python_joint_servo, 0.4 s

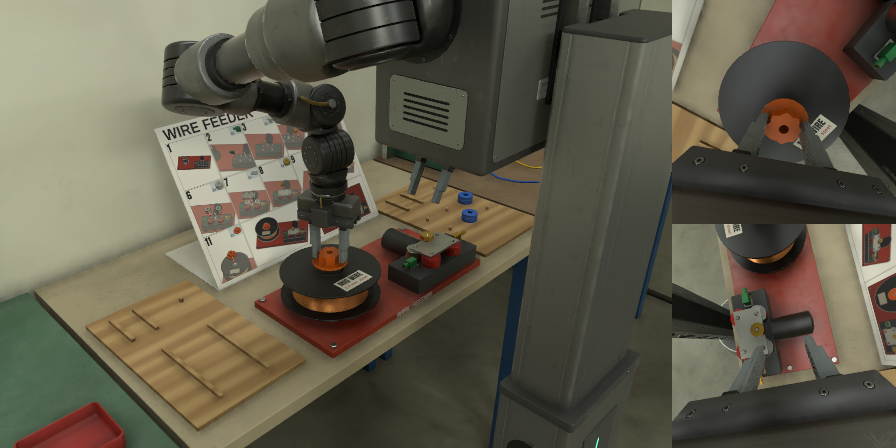R joints 75 54 -121 117 -31 -9 -131, 367 -239 159, -1 45 -89, 100 2 0, 56. L joints 71 4 -113 102 -70 -24 121, 363 49 127, 0 0 -100, -91 -40 0, 45. Torso joints 940. Base. Camera -414 755 731, 65 -61 -46, -69 -73 -1
right.servo_j([1.315, 0.934, -2.115, 2.035, -0.541, -0.160, -2.287])
right.gripper.move(0.056)
left.servo_j([1.241, 0.078, -1.969, 1.786, -1.222, -0.411, 2.118])
left.gripper.move(0.045)
torso.move(0.940)
base.move(0.000, 0.000, 0.000)

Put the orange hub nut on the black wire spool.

right.servo_j([1.313, 0.933, -2.116, 2.034, -0.539, -0.162, -2.288])
left.servo_j([1.231, 0.070, -1.963, 1.767, -1.232, -0.411, 2.604])
left.gripper.move(0.035)
